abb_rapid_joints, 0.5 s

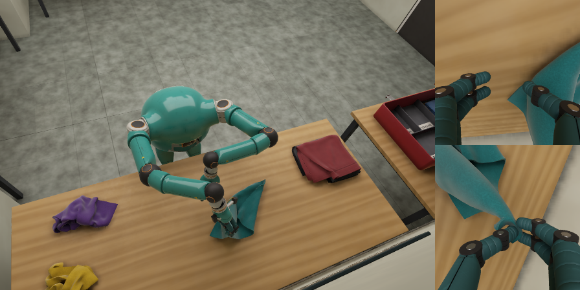R joints 140 36 -68 52 88 -89 24, 698 1 994, 37 18 -91, 84 37 41, 0, tips 0 6 141, 12 20 145, -12 20 145. L joints 139 51 -77 109 94 -85 -21, 504 -2 892, 30 -10 -95, 34 94 1, 44, tips 0 30 144, 12 -31 146, -12 -31 146. Torso joints 278. Base. Camera 965 -250 2130, -49 27 -83, 37 93 8
T_ROB_R: MoveAbsJ [140.3,35.8,-67.6,51.5,87.8,-89.1,24.1], vmax, fine, tool0;
T_ROB_R: g_MoveTo 0.0;
T_ROB_R: Set_thumb [0.0,5.9,141.2];
T_ROB_R: Set_index [11.5,19.7,144.6];
T_ROB_R: Set_middle [-11.5,20.4,145.3];
T_ROB_L: MoveAbsJ [139.0,51.5,-77.3,108.8,93.6,-85.0,-21.2], vmax, fine, tool0;
T_ROB_L: g_MoveTo 44.0;
T_ROB_L: Set_thumb [0.0,29.9,144.4];
T_ROB_L: Set_index [11.5,-31.1,145.9];
T_ROB_L: Set_middle [-11.5,-31.3,146.0];
Set_torso [278.1];
Set_base [0.0,0.0,0.0];

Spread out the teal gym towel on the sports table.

T_ROB_R: MoveAbsJ [135.2,37.7,-60.6,49.0,93.9,-85.3,29.3], vmax, fine, tool0;
T_ROB_R: Set_thumb [0.0,24.0,127.5];
T_ROB_R: Set_index [11.5,3.1,138.6];
T_ROB_R: Set_middle [-11.5,0.4,138.3];
T_ROB_L: MoveAbsJ [138.1,49.9,-77.4,105.8,92.0,-83.8,-27.8], vmax, fine, tool0;
T_ROB_L: g_MoveTo 49.5;
T_ROB_L: Set_thumb [0.0,33.9,145.4];
T_ROB_L: Set_index [11.5,-33.1,146.9];
T_ROB_L: Set_middle [-11.5,-33.3,147.0];
Set_base [0.0,-0.1,0.0];
